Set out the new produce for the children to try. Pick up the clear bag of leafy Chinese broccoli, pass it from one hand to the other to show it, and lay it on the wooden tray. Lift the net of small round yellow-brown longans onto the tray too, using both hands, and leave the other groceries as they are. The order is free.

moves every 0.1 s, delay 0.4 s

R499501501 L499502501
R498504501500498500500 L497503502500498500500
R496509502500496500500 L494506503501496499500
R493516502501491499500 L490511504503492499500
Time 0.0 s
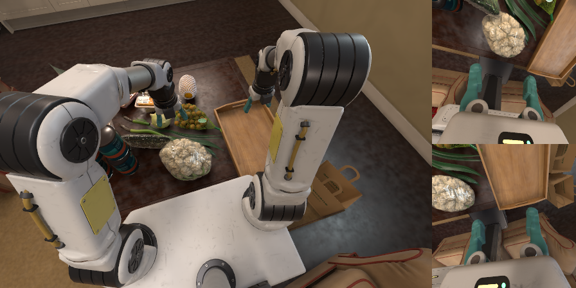C561 R535647367500600500595500530072e530551307 L461641348500600500595500530072e448553283

R490524503501486499500 L485516504504488499500
R487529503502483499500 L482520505505484498500
R486532502502482499500 L480521506505483498500
R486532502502481499500 L480521506505482498500
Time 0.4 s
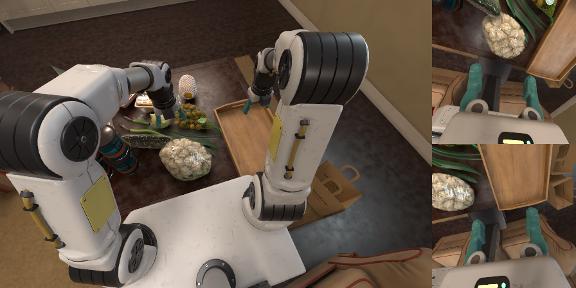C561 R534649367500600500594500533072e530551308 L460642349500600501594500533072e448553284

R486532503502481499500 L480521506506482499500
R486533502502481499500 L479522506506483499500
R486533502502481499500 L479522506506483498500
R485532503502481499500 L479522506505482498500
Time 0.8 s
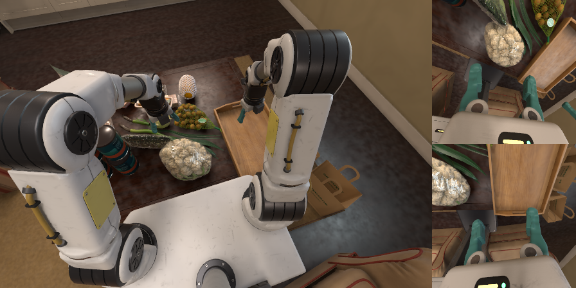C561 R529662368501600502582498557072e530554314 L452650350502600508583494555072e447554285

R485532503502481500500 L479522506506482499500
R486533503502482500500 L479522505506483499500
R486533502502481499500 L479522506506483498500
R486533502502481499500 L479522506506482498500
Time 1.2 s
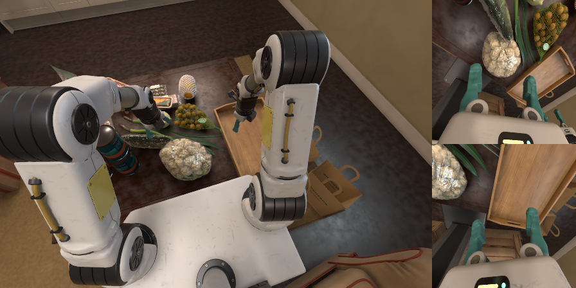C561 R524675368501600505563495577072e528560323 L444659352501599517566487574072e445556289

R486533503502481499500 L479522506505482499500
R486533503502481499500 L479522506505482499500
R486533503502481499500 L479522506506483499500
R486534502502481499500 L479521505506483499500
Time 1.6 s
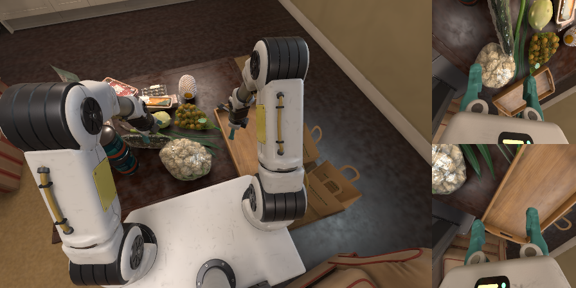C561 R518687369501600507543493590072e525568331 L436667354498597524548480586072e443559294

R487535503502481499500 L480520505505484498500
R490538504502482500500 L484517505504487499500
R493542505502483500500 L489513504503490499500
R495545506502484499500 L495507503502494500500
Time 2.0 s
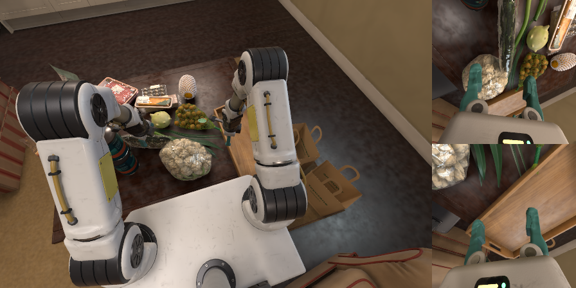C561 R513701369500600509516491598072e521578338 L428676356493595530524472593072e441564300

R497545507502485499500 L498504502501498500500
R498539506502488500500 L499502501
R499528505502491500500
R500516503
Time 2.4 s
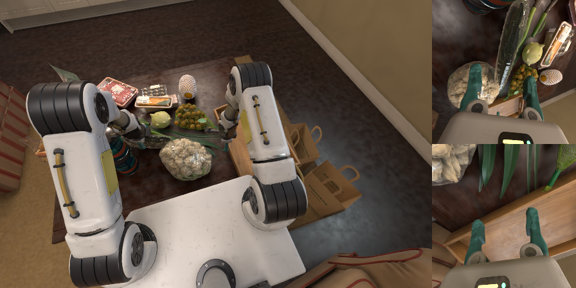C561 R508719371497599512486488598072e518592344 L421683357488593534503466594072e439569304

R500507502
R500503502500500500500
hold
hold
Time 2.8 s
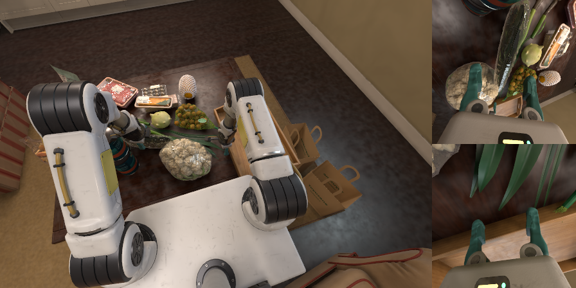C561 R508733372496599513470486595072e516607347 L420683357488593534502466594072e438569304

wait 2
R499503502 L499503503
hold
R499503502
hold
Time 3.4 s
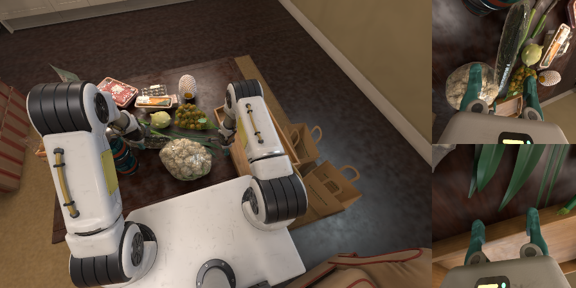C561 R508734372496599513470486594072e516609347 L420683357488593534503466594072e438569304

hold
R502502502 L499510504
R505502503 L498519508
R509502505 L496531512
R512502506 L494539515
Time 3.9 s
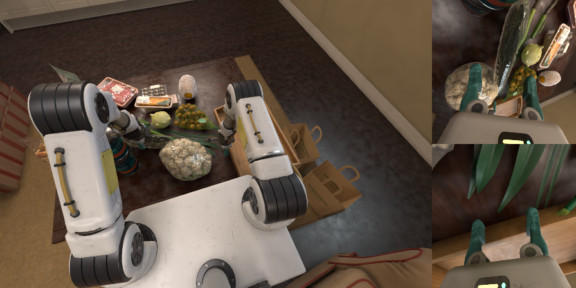C561 R507734373496599513470486594072e516609347 L420683358488593534503466594072e438569305

R515502506 L494541516
R517500507 L495536514
R515492506 L497527510
R511481505 L498517507501500500460
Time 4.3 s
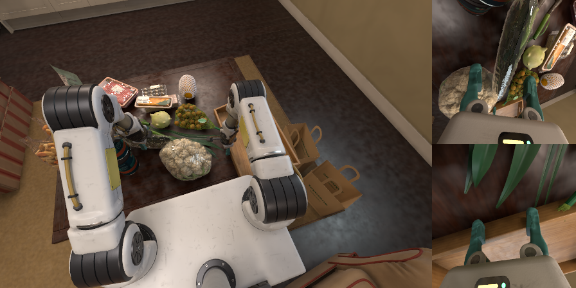C561 R510734374496599513470486594072e518609348 L420690361488593534502466594072e437575309

R505467503 L499508504501500500460
R500458501500500501500 L499504502500500500460
R497458500498501504500 L499502501500500500500
R498462500497502508500 L499502501500500500460
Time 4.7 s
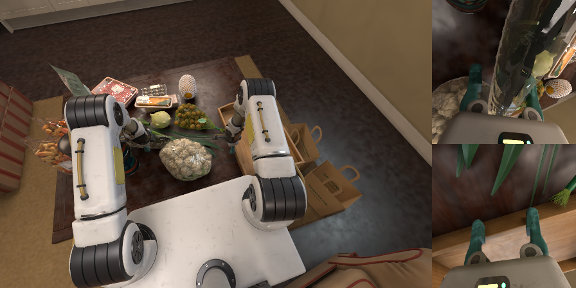C561 R516732375495599513470486594072e525608348 L418705366488593534503466594072e434589315

R499467500497503513500 L500500501500500500475
R501471499496504517500 L500496502
R501472500496504518500 L501488502
R501472501496504519500 L501478502
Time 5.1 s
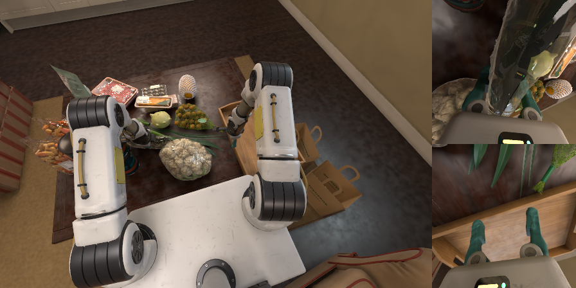C561 R516714375492599513472485595072e530593346 L417707366488593534503466594032e434591316

R501472501496504519500 L502466502
R502472501496504519500 L504455502
R501472501497504519500 L507451502499500499500
R501471500496505520500 L511450502498501498500
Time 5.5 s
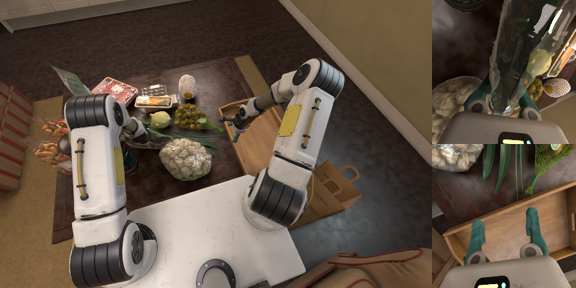C561 R516701375470595509481485597072e554588339 L418703367488593535503465594014e434589316

R501471500496505520500 L516450502498502496500
R501471501496505519500 L520449502497503495500
R501471501497505519500 L522449503496504495500
R501470501497504519500 L524451503496504495500
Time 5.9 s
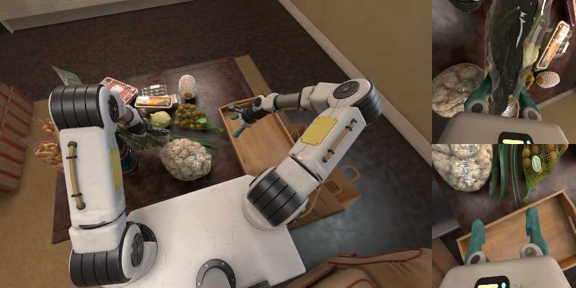C561 R517688375447584507491486599072e575592327 L420684367489593534503466594014e439576309

R498468500496504519500 L529460506496504494500
R495466500496504519500 L535469509496504494500
R492465500497504518500 L541480513497504494500
R491465499497504517500 L547487515497504494500
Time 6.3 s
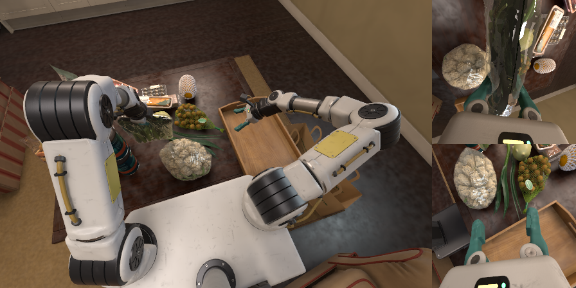C561 R518676374427568508502490599072e586598316 L429663367497595531505469595014e444563299

R492473499497503514500 L549491516496504494500
R494482500498502509500 L548491516496504494500
R497492501499501505500 L546492516497504494500
R498498500 L543493515498503494500
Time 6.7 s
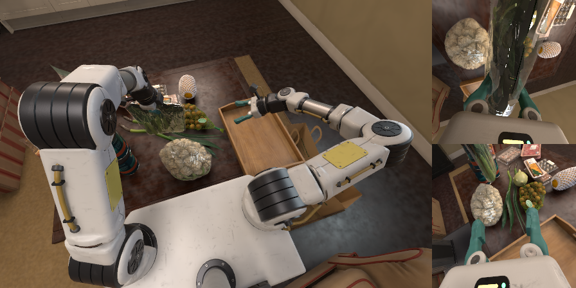C561 R516661374413548511510496599072e591603308 L445651371506596526508473596014e448560295

L534494511498503495500
L523495508
L511497505499501498500
hold
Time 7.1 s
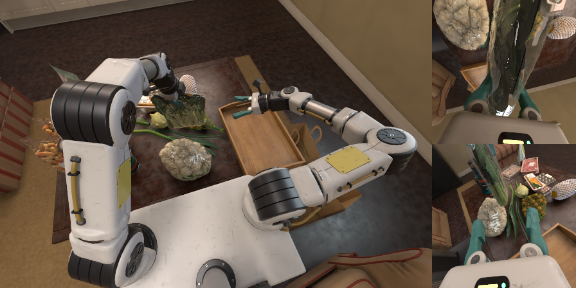C561 R515654373408538512513500599072e593606305 L465647377516597520511478597014e453563298

hold
hold
R499501501
hold
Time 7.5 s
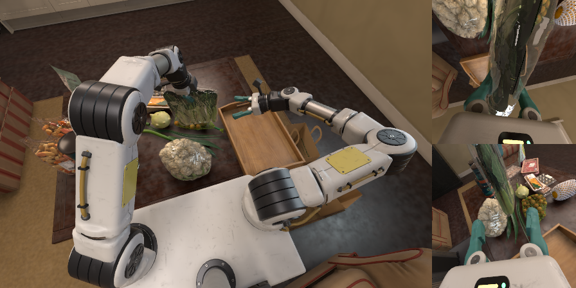C561 R514654373408538512513500599072e593606304 L474646379520596518512480597013e456567301

R498501501
R498501501
hold
hold
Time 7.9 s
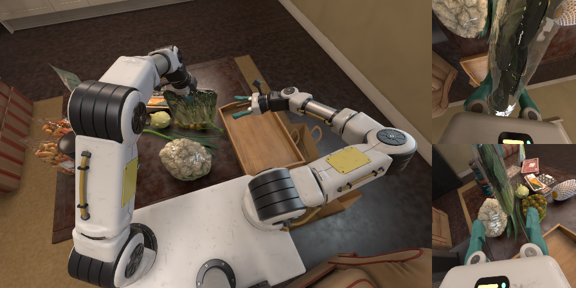C561 R514654373408538512513500599072e593606304 L474646379520596518512480597014e456567301

R499501501
hold
hold
R491504502
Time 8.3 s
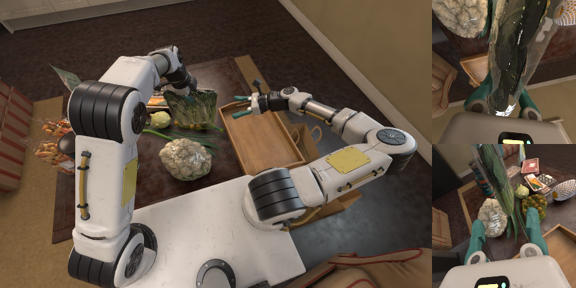C561 R514654373408538512513500599072e593606304 L474646379520596518512480597014e456567301

R482508503
R470513505
R461517506
R459518506
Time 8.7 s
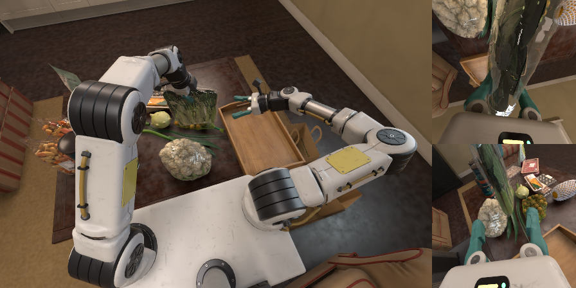C561 R514654373408538512513500599072e593606304 L474646379520596518512480597014e456567301

R463516505
R471513504
R479510503500500500460
R488506503500500500460
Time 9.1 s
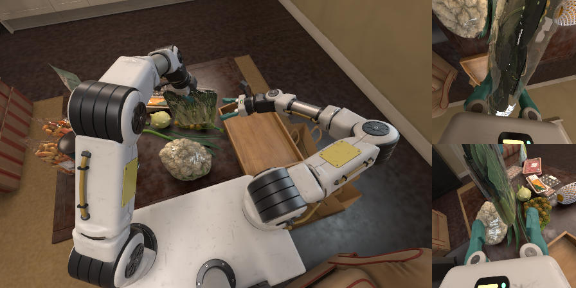C561 R500659375408537511512500599072e590609312 L474646379520596518512480597013e456567301

R495503502500501499460
R498502501
R499502501500500500460
R499501501500500500463
